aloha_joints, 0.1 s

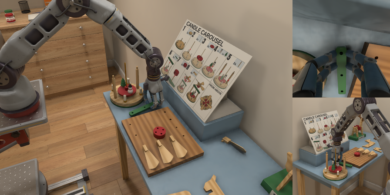R joints 18 46 91 0 43 61, 881 -186 22, 0 0 -100, 19 -98 0, 20, tips 18 -17 146, 18 18 146, -18 18 146, -18 -17 146. Torso joints 380. Base. Camera 508 -951 727, 32 72 -62, 91 -41 0
[0.307, 0.808, 1.593, 0.005, 0.743, 1.070, 0.16, 0.018, -0.017, 0.146, 0.018, 0.018, 0.146, -0.018, 0.018, 0.146, -0.018, -0.017, 0.146, 0.380, 0.000, 0.000, 0.000]

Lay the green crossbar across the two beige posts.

[0.307, 0.791, 1.590, 0.004, 0.763, 1.070, 0.04, 0.018, 0.005, 0.136, 0.018, -0.012, 0.130, -0.018, -0.013, 0.130, -0.018, 0.013, 0.130, 0.380, 0.000, 0.000, 0.000]
